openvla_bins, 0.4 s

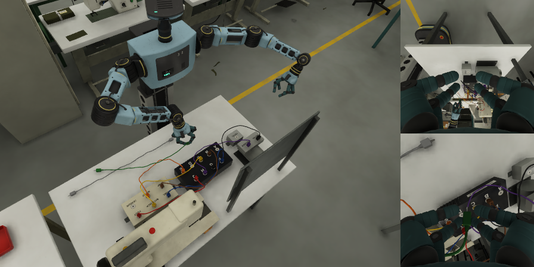R -70 34 1321, 23 57 79, 95 -30 -6, 20, tips 19 -19 109, 19 18 108, -19 13 129, -19 -14 130. L 459 -238 1457, -44 72 53, 61 68 -42, 24, tips 19 20 109, 19 -20 109, -19 -21 131, -19 21 131. Base. Camera 1306, 6 -55 -83

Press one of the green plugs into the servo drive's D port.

130 148 115 89 108 105 47 128 128 128 128 128 128 128 128 128 128 128 128 128 128 128 128 128 128 53 128 128 128 128 128 128 128 128 128 128 128 128 128 128 128
